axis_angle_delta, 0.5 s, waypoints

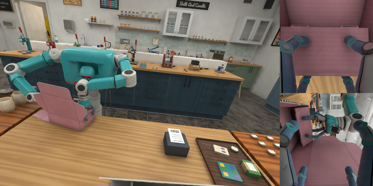R 368 -108 931, 23 97 9, 69 -23 69, 119, tips 0 -66 123, 66 0 123, 0 66 123, -66 0 124. L 420 93 868, 0 -1 -100, -85 -52 0, 83, tips 0 49 123, 47 0 123, 0 -48 124, -48 0 123. Base. Camera 1126 427 1387, -91 2 -41, -2 100 9

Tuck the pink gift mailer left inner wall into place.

right position: 0.0 0.0 -0.5; rotation: -0.89 -0.32 -0.33 0.4; gripper: 12.6; thumb: 0.0 -0.7 -0.3; index: 0.0 0.0 0.0; middle: 0.0 0.0 0.0; ring: -0.2 0.0 -0.1
left position: 0.1 0.3 -1.9; rotation: 0.66 0.61 0.43 0.2; gripper: 7.6; thumb: 0.0 -0.4 0.0; index: 0.1 0.0 0.0; middle: 0.0 0.4 -0.1; ring: 0.4 0.0 0.0
base: 0.0 0.0 0.0
